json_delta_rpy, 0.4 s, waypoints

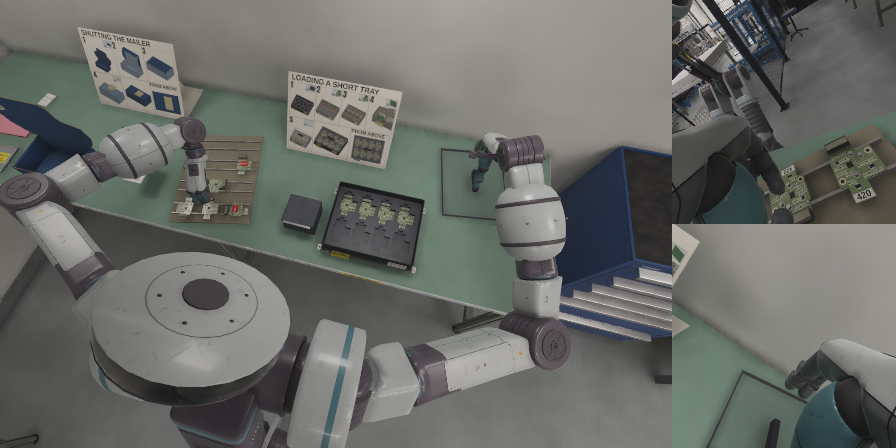R 787 -484 238, 0 0 -100, 100 0 0, 119, tips 21 -14 152, 30 130 154, 6 130 155. L 547 430 61, 0 0 -100, 94 33 0, 7, tips 24 -39 133, 27 -78 135, 9 -54 93. Base. Camera 103 -201 1112, 39 11 -91, 25 -97 -1

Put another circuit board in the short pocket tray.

{"right": {"position": {"x": 0.0, "y": 0.3, "z": 0.1}, "thumb": {"thumb_x": -0.1, "thumb_y": 0.1, "thumb_z": 0.0}, "middle": {"middle_x": -0.1, "middle_y": 0.0, "middle_z": 0.0}}, "left": {"position": {"x": 1.0, "y": 0.3, "z": -37.8}, "rotation": {"roll": 0.0, "pitch": -0.4, "yaw": 0.0}, "grip": 0.06, "thumb": {"thumb_x": 0.1, "thumb_y": 0.0, "thumb_z": 0.0}, "middle": {"middle_x": 0.0, "middle_y": 0.0, "middle_z": 0.1}}, "base": {"forward": 0.1, "left": 0.0, "turn_left": 0.0}}
